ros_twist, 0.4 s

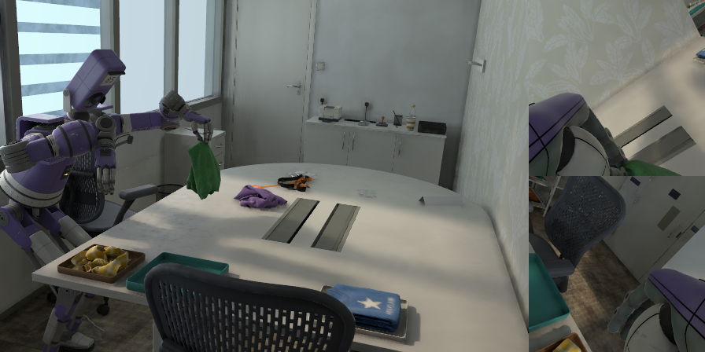R 471 -401 263, 6 -13 -99, 47 -87 14, 27, tips 15 26 124, 21 68 125, 4 67 125, -13 69 122. L 601 139 343, 31 0 -95, -95 0 -31, 0, tips 16 -36 125, 20 -50 126, 8 -49 126, -13 -47 122. Base. Camera 1344 -1909 782, -22 94 -26, 97 24 6

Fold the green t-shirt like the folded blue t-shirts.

right_twist: {linear: {x: 0.000, y: 0.000, z: 0.000}, angular: {x: 0.00, y: 0.00, z: 0.00}}
right_gripper: {position: 0.027}
right_thumb: {thumb_x: 0.000, thumb_y: 0.000, thumb_z: 0.000}
right_index: {index_x: 0.000, index_y: 0.000, index_z: 0.000}
right_middle: {middle_x: 0.000, middle_y: 0.000, middle_z: 0.000}
right_ring: {ring_x: 0.000, ring_y: 0.000, ring_z: 0.000}
left_twist: {linear: {x: 0.000, y: 0.000, z: 0.000}, angular: {x: 0.00, y: 0.00, z: 0.00}}
left_gripper: {position: 0.000}
left_thumb: {thumb_x: 0.000, thumb_y: 0.000, thumb_z: 0.000}
left_index: {index_x: 0.000, index_y: 0.000, index_z: 0.000}
left_middle: {middle_x: 0.000, middle_y: 0.000, middle_z: 0.000}
left_ring: {ring_x: 0.000, ring_y: 0.000, ring_z: 0.000}
cmd_vel: {linear: {x: -0.003, y: -0.073}, angular: {z: -0.010}}
